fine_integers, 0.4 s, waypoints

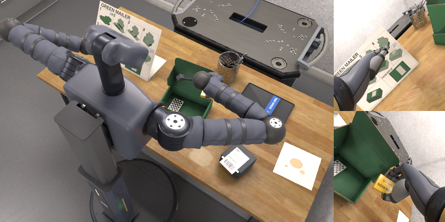R 443 -170 989, 10 -19 -98, 96 27 4, 45, tips 14 10 124, 21 70 125, 4 70 125, -13 70 122, -28 83 109. L 402 343 918, 25 -7 -97, -93 26 -26, 29, tips 55 -104 74, 27 -144 97, 4 -153 102, -18 -145 98, -40 -123 86. Base. Camera -338 -490 2063, 45 32 -83, 59 -81 0
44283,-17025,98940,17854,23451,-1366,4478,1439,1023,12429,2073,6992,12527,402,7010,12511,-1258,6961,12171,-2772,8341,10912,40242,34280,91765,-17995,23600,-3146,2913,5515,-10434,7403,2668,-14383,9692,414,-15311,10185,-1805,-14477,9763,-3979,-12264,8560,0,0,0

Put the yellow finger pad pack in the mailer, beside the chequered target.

40493,-10713,94363,19171,23056,-1308,2981,1406,2915,12229,2025,6104,12334,425,6549,12397,-1228,6678,12114,-2768,8342,10910,40257,34298,91745,-17993,23603,-3158,2895,5527,-10468,7423,2667,-14334,9700,423,-15283,10240,-1802,-14499,9707,-3987,-12272,8550,12,0,5
